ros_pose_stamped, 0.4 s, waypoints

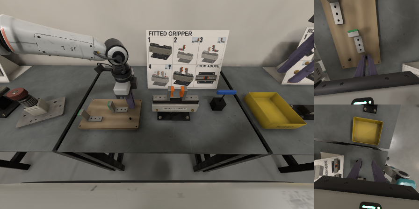R 427 -422 1098, 0 0 -100, -100 1 0, 40. L 463 123 889, 0 0 -100, 100 -2 0, 9. Base. Head 0 52. Camera 145 0 1300, 62 0 -79, 0 -100 0
right_pose: {position: {x: 0.4268, y: -0.4224, z: 1.0984}, orientation: {x: -0.704, y: 0.711, z: -0.001, w: 0.002}}
right_gripper: {position: 0.0397}
left_pose: {position: {x: 0.4629, y: 0.1233, z: 0.8893}, orientation: {x: -0.713, y: -0.701, z: 0.001, w: 0.000}}
left_gripper: {position: 0.0090}
base: {forward: 0.0000, left: 0.0000, turn_left: 0.000}
head: {pan: -0.001, tilt: 0.908}

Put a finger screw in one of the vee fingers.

left_pose: {position: {x: 0.4632, y: 0.1167, z: 0.9469}, orientation: {x: -0.635, y: -0.772, z: 0.001, w: -0.001}}
left_gripper: {position: 0.0062}
head: {pan: -0.002, tilt: 0.906}
